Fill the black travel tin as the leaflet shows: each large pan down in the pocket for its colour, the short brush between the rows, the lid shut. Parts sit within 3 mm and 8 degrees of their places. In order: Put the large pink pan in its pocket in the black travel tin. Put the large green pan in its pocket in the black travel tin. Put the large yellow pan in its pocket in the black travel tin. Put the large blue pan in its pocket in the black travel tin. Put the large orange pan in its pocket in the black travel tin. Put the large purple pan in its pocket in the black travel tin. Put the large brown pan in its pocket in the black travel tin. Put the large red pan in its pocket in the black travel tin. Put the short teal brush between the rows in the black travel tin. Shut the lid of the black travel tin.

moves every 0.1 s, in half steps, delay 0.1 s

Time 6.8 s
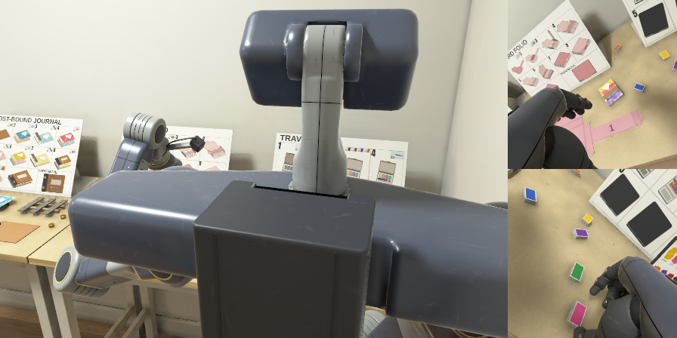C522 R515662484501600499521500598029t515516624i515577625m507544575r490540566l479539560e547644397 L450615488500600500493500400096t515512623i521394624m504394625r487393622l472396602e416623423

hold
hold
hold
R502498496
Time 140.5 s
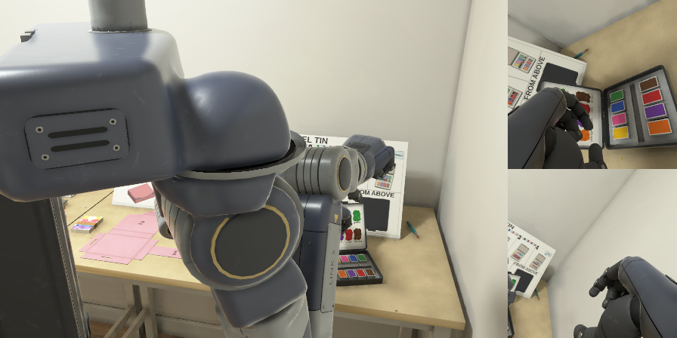C522 R545575418534579550544439566025t515519625i515575625m506543574r490540566l478539559e511617335 L545653502490598518415500448009t518470607i518436608m506457574r490460566l478461560e453613459

L409518551502470502500e465516453
L409518551504466502500e473514456
L409516553504464502500e481512457
L407514551504464500500e489510458
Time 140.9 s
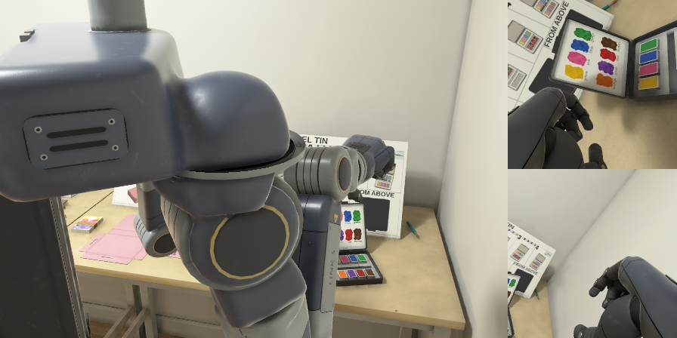C522 R545575418534579550544439566025t515519625i515575625m506543574r490540566l478539559e511617335 L525657514485597516430501428009t518470607i518436608m506457574r490460566l478461560e447616448

L406510547504462500500
L406510547504462502500
L405510549502462502500
L403508550501464504500
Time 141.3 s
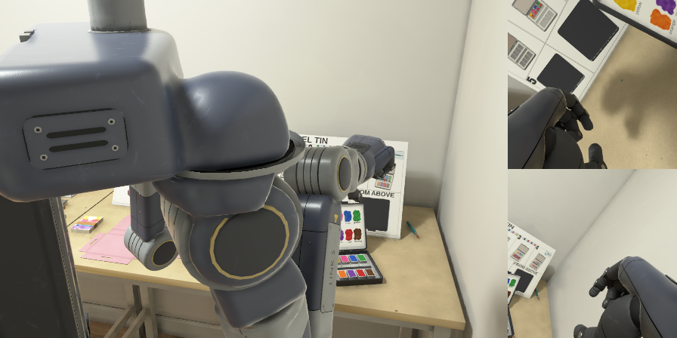C522 R545575418534579550544439566025t515519625i515575625m506543574r490540566l478539559e511617335 L503659525480597513454502411009t518470607i518436608m506457574r490460566l478461560e446618440

L405506551503464504500
L405508549503464504500
L406512547501466504500
L412514543500468504500e486494529
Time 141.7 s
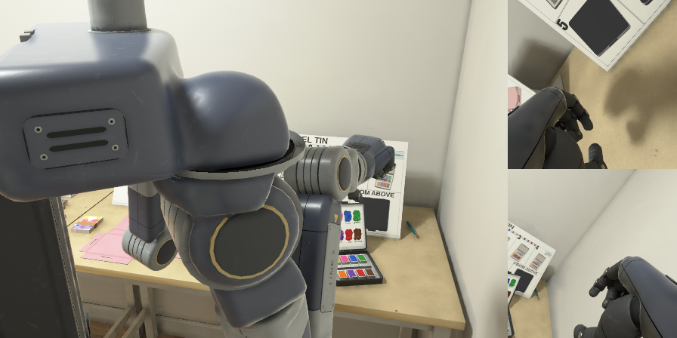C522 R545575418534579550544439566025t515519625i515575625m506543574r490540566l478539559e511617335 L482662536474596508479502402009t518470607i518436608m506457574r490460566l478461560e445617441

L422514541500472504500e484490534
L438518533498478504500
L451522524498482504500
L470522514500488502500
